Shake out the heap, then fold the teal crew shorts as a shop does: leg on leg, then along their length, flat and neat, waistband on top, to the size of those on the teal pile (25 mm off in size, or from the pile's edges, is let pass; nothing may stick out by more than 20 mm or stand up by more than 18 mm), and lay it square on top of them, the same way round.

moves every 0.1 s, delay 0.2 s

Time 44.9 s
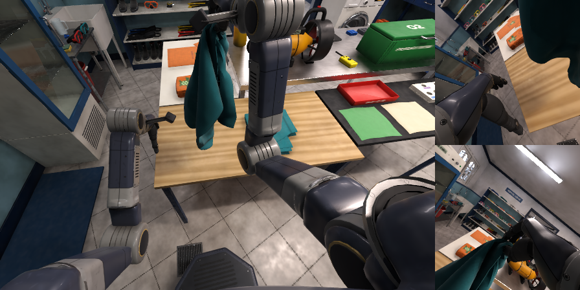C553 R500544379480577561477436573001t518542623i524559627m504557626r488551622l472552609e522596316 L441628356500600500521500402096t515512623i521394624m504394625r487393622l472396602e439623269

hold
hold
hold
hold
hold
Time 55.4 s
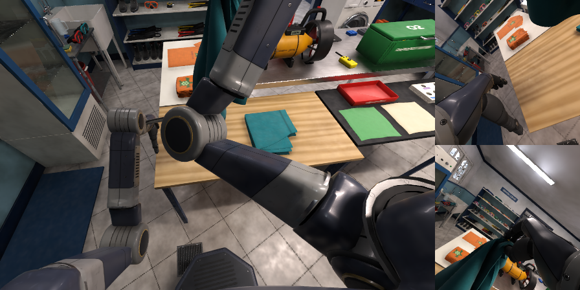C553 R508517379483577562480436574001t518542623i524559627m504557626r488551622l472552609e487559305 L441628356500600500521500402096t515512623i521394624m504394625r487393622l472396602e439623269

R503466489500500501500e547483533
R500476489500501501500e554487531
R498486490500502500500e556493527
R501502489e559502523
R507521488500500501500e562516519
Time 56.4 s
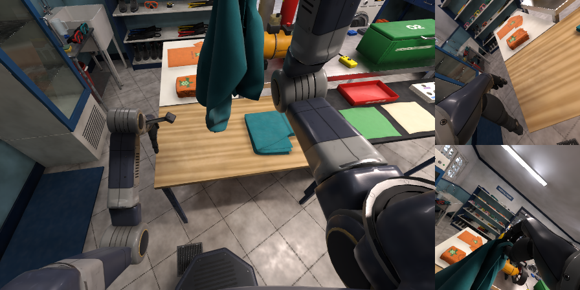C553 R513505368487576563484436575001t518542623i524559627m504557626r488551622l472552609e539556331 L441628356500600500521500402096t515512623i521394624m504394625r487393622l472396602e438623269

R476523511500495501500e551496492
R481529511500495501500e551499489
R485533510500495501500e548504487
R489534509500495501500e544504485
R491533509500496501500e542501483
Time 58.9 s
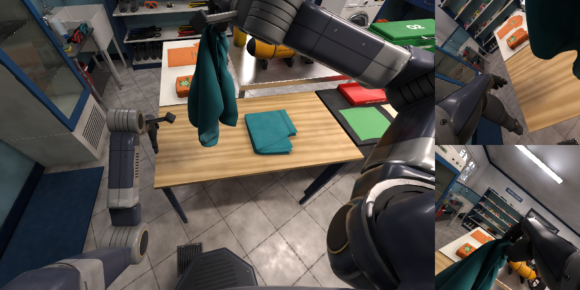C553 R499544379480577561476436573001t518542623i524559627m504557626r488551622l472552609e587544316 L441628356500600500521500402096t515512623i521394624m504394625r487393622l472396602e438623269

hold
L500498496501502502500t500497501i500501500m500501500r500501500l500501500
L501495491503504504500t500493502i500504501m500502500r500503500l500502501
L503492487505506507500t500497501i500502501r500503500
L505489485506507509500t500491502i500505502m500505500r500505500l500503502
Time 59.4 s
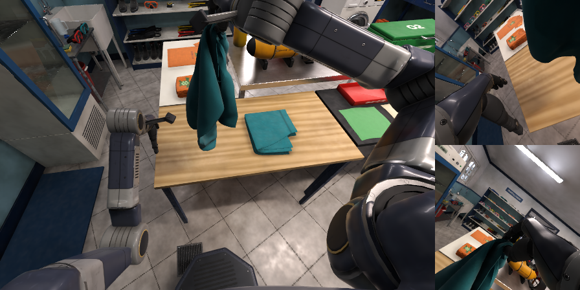C553 R499544379480577561476436573001t518542623i524559627m504557626r488551622l472552609e587544316 L441627355499600501520501402096t515512623i521395624m504394625r487393622l472396602e439623268

L506487483506508510500t499500500i500502501m500501500
L507487483506509511500t500494501i500505501m500501500r500505500l500504502
L508487483506510511500t500500499i500501499m500503500l500501500
L509486484507510511500t500498499i500502499m500505500r500505500l500503501
L509486485507509511500t500499499i500502499m500505500l500499500
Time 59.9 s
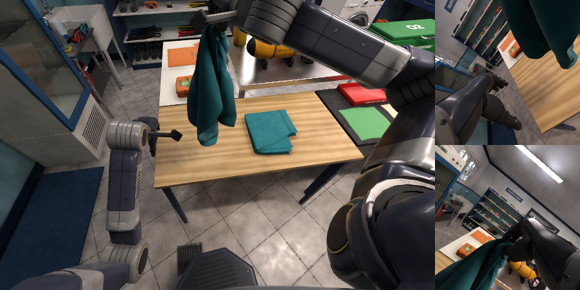C553 R499544379480577561476436573001t518542623i524559627m504557626r488551622l472552609e587544317 L444620347483598514505515401091t515505625i521400626m504397625r488400622l472400605e439627260

L509487486506509511500t500497500i500505500m500505500r500505500l500504502
L510488488506510511500t500496500i500505500m500505500
L510488489507510511500t500495500i500506500m500505500r500505500l501506503
L510487490507509511500t500496500m500505500
L511487491507509511500t500495500i500504500m500502500r500505500l501505502
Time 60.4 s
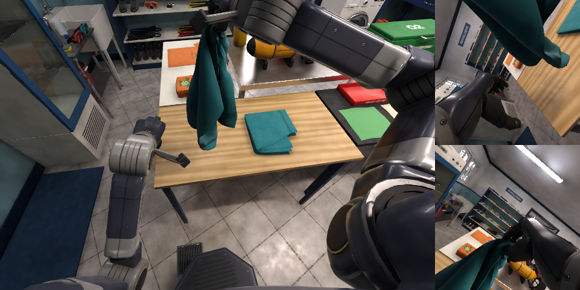C553 R499544379480577561476436573001t518542623i524559627m504557626r488551622l472552609e587544317 L449611339467589531482526405080t515500625i521406625m504405625r488406622l472404606e439630251

L511488493507510511500t501485500i500508500m500505500
L511488494507510511500t500496500i500505500m500505500r500505500l500505501
L510488495506509511500t500498500m500505500
L510489496506509511500t499500500i500503500m500505500r500505500l500505500
L511489498507509511500t500501500i500501500m500501500
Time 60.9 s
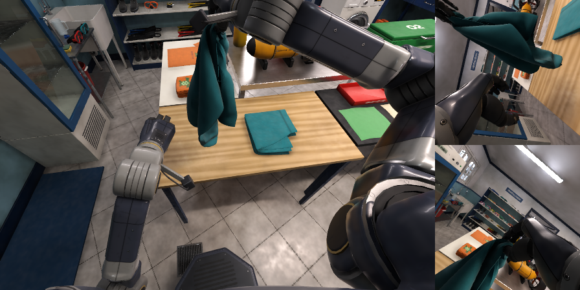C553 R499544379480577561476436573001t518542623i524559627m504557625r488551622l472552609e587544317 L456603334456575550459533415060t516488625i521415625m504411625r488412622l473411609e439631244

L511489499507510512500t500494500i500504500m500501500r500505500l500504500
L511489500507510512500t500498500i500503500m500503500r500503500
L510489502507509511500t500496500i500505500m500505500r500504500l500504500
L512489504507509511500t500497500m500505500
L514489505507510511500t500496500i500504500m500505500r500504500l500504500
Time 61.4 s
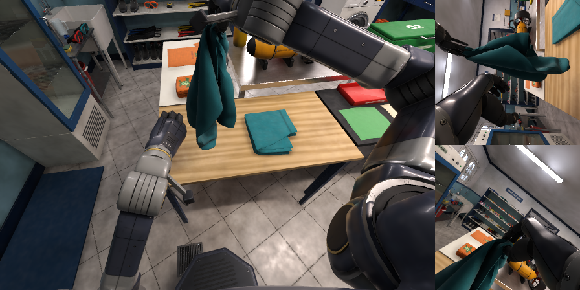C553 R499544379480577561476436573001t518542623i524559627m504557625r488551622l472552609e587544317 L462596333452558566439532427057t515488625i521418625m504415625r488418622l473417609e439631241

L516489506507510511500t500496500i500503500m500505500
L519489507507510511500t500495499i500503500m500502500r500504500l500503500
L522489508507510511500t500498500i500503500m500503500
L523489509507510511500t500495499i500503500r500504500l500504500
L524489510507510511500t501487498i500507499m500505499
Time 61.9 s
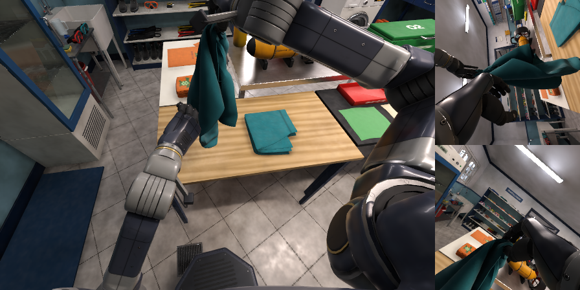C553 R499544379480577561476436573001t518542623i524559627m504557625r488551622l472552609e587544317 L473586336456536582420525446044t515482625i521424625m504423625r488424622l473422609e439631243

L526490511507509511500t500496500i500504500m500505500r500504500l500504500
L527490513507509511500m500505500
L527489514507510511500t500501500i500501500m500501500r500503500l500503500
L527490514506510510500t500500501i500502500m500502500r500502500
L524492514506508509500t500497500m500501500r500503500l500503500
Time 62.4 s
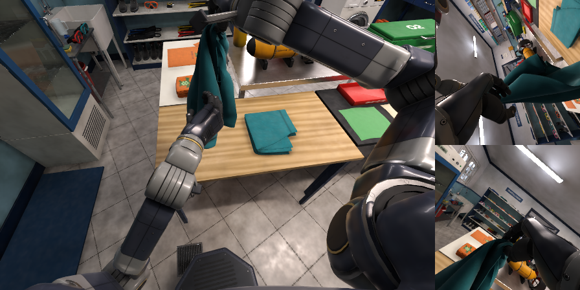C553 R499544379480577561476436573001t518542623i524559627m504557625r488551622l472552609e586544317 L487580340465517592409514462029t516474624i521430625m504428625r488428622l473427609e440629253

L519493512505507508500t500490498i500505499m500503499r500502500
L513495509503505506500t500498500i500501500m499500500l500501500
L505498506502503502500t500493499i500503500m500502500
Lt500505501i500499501
hold
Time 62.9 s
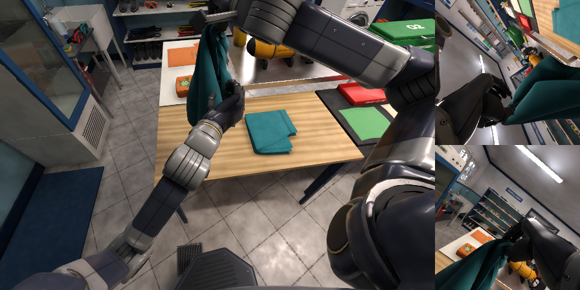C553 R499544379480577561476436573001t518542623i524559627m504557625r488551622l472552609e586544317 L502573347478501597403500478021t515469623i521434625m504431624r488432622l472430609e440626264

hold
hold
hold
L497502502
L496503503
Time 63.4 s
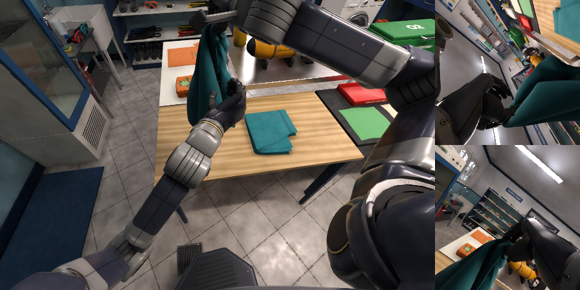C553 R499544379480577561476436573001t518542623i524559627m504557625r488551622l472552609e586544317 L502573348479500598402500479025t515473624i521433625m504432625r488432622l472430609e440626264

hold
L497503502
hold
hold
hold
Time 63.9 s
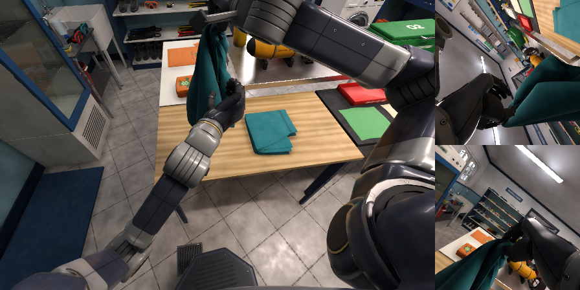C553 R499544379480577561476436573001t518542623i524559627m504557625r488551622l472552609e586544317 L502573348479500598402500479026t515473624i521433625m504432625r488432622l472430609e440626264

hold
hold
hold
hold
hold
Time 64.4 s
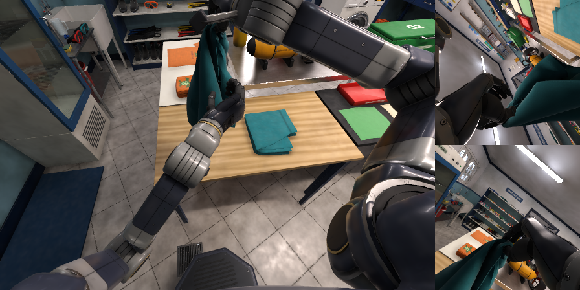C553 R499544379480577561476436573001t518542623i524559627m504557625r488551622l472552609e586544317 L502573348479500598402500479026t515473624i521433625m504432625r488432622l472430609e440626264

hold
hold
hold
hold
hold
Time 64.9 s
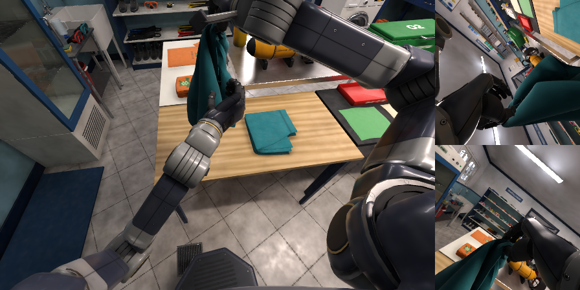C553 R499544379480577561476436573001t518542623i524559627m504557625r488551622l472552609e586544317 L502573348479500598402500479026t515473624i521433625m504432625r488432622l472430609e440626264

hold
L498500503m500499500l500501500
L498497505t500496499i500503499m500501500r500502500l500502500
L498495507t500498500i500502500m500502500
L498494508t500496499i500503499m500501500r500503500l500503500
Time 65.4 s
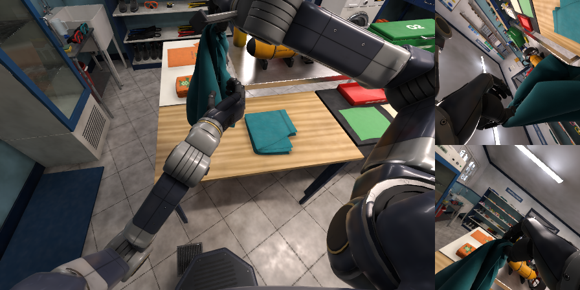C553 R499544379480577561476436573001t518542623i524559627m504557625r488551622l472552609e586544317 L502573349479500598402500479026t515473624i521433625m504432625r488432622l472431609e440626264

L498494510t500500501i500501501m500502501
L498494511t500497500i500502500m500501500r500503500l500503500
L497495511500500501500t501488497i500506498m500503499
Rr500499500 L497496511t500497500i500504500m500505500r500503500l500503500
L497498512t500498500i500502500m500501500
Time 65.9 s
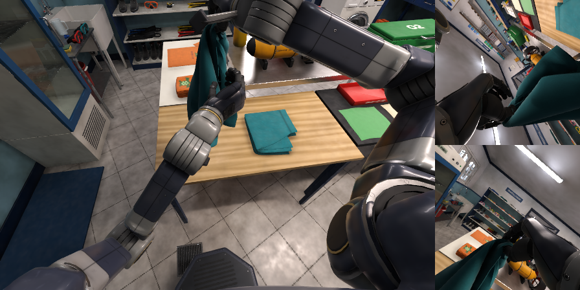C553 R499544379480577561476436573001t518542623i524559627m504557625r488551622l472552609e586544317 L502568353479500598402500479019t516470624i521437625m504435625r488436622l472434609e440623270

Rl500499500 L497499511t500493498i500505499m500503499
L496500511t499502501i501500500m500501500
L496501512t500494498i500504499m500503499
L496501512t499506502i500497501m500501501
L495502512t500499500i499500500
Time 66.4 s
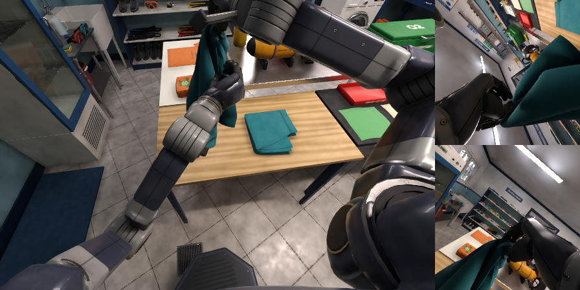C553 R499544379480577561476436573001t518542623i524559627m504557625r487550622l472551609e586544317 L501567359479500598402499479007t515462623i521442624m504439625r488439621l472437609e440620274

L495502512t500505502i500497501
L495502512t500503501
L496501509
L497502507
hold
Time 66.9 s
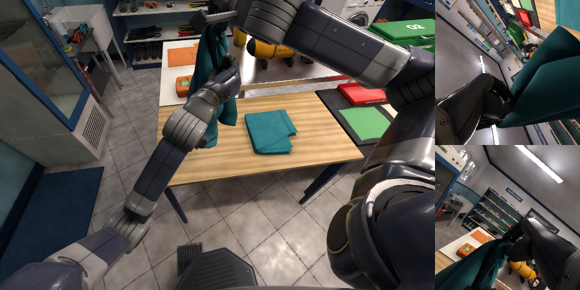C553 R499544379480577561476436573001t518542623i524559627m504557625r487550622l472551609e586544317 L500567365479500598402500479011t515466624i521440625m504439625r488439621l472437609e439618277

L497501502
hold
hold
hold
hold
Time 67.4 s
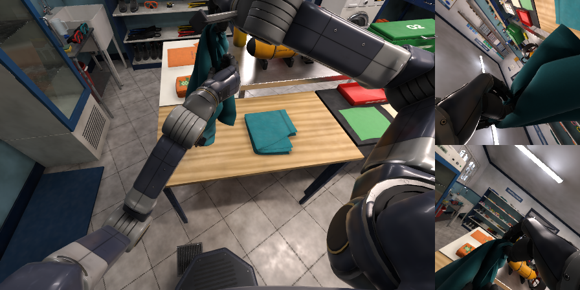C553 R499544379480577561476436573001t518542623i524559627m504557625r487550622l472551609e586544317 L500567366479500598402500479012t515466624i521440625m504439625r488439621l472437609e439618278

hold
hold
hold
hold
hold
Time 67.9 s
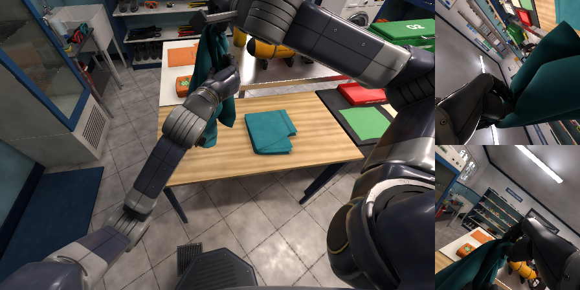C553 R499544379480577561476436573001t518542623i524559627m504557625r487550622l472551609e586544317 L500567366479500598402500479012t515466624i521440625m504439625r488439621l472437609e439618278

hold
hold
hold
hold
hold
